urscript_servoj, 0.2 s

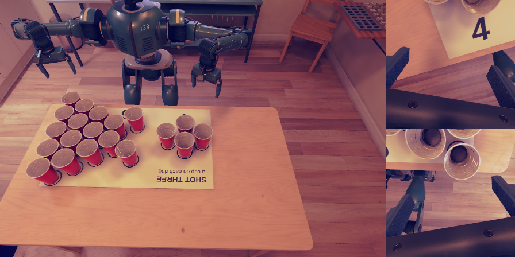R joints 103 82 -75 129 -70 110 -144, 301 -330 287, 0 0 -100, 26 -97 0, 110. L joints 101 72 -79 111 101 -108 9, 390 349 280, 0 0 -100, -53 -85 0, 110. Torso joints 332. Base. Camera 1108 296 975, -58 0 -81, -1 100 1
servoj([1.7968, 1.4381, -1.3090, 2.2522, -1.2279, 1.9171, -2.5206]) # right
rq_move(1) # right
servoj([1.7543, 1.2626, -1.3853, 1.9311, 1.7573, -1.8830, 0.1500]) # left
rq_move(0) # left
set_torso([0.332])
set_base([0.000, 0.000, 0.0000])

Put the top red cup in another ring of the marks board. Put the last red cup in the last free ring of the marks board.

servoj([1.8020, 1.4276, -1.3015, 2.2438, -1.2188, 1.9269, -2.5141]) # right
servoj([1.7607, 1.2655, -1.3812, 1.9355, 1.7702, -1.8974, 0.1818]) # left
